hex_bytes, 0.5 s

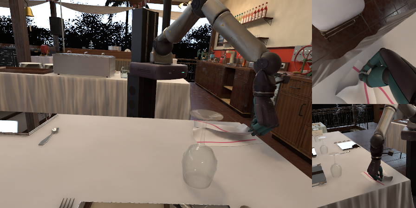R 364 249 590, -19 87 46, 32 50 -80, 0, tips 14 42 124, 16 52 126, 6 44 66, -10 41 59, -21 41 53. Camera 285, 2 27 96, 100 -6 0

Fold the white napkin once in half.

82585F80A80381281EFFF800800800800800800800800800800800800800800800
